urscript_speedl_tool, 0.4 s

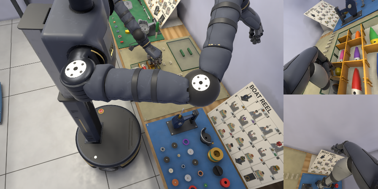R 362 481 556, 0 100 0, 100 0 0, 96, tips 15 -12 123, 21 106 124, 4 106 125, -13 107 122, -28 104 102. L 113 953 810, 22 96 -17, -75 28 60, 0, tips 21 -44 80, 17 -47 124, 6 -43 75, -10 -40 67, -22 -39 60. Base. Camera 1764, 2 85 53, 100 -3 0

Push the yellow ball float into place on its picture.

speedl(in_tool([0.000, 0.000, 0.000, 0.00, 0.00, 0.00]), a=5) # right
rq_move(0) # right
set_thumb([0.000, 0.000, 0.000]) # right
set_index([0.000, 0.000, 0.000]) # right
set_middle([0.000, 0.000, 0.000]) # right
set_ring([0.000, 0.000, 0.000]) # right
set_little([0.000, 0.000, 0.000]) # right
speedl(in_tool([-0.007, -0.016, -0.044, -0.11, 0.02, 0.02]), a=5) # left
rq_move(255) # left
set_thumb([0.000, 0.000, 0.000]) # left
set_index([0.002, 0.004, -0.001]) # left
set_middle([0.000, 0.000, 0.000]) # left
set_ring([0.000, 0.000, 0.000]) # left
set_little([0.000, 0.000, 0.000]) # left
set_base([0.000, 0.000, 0.000])
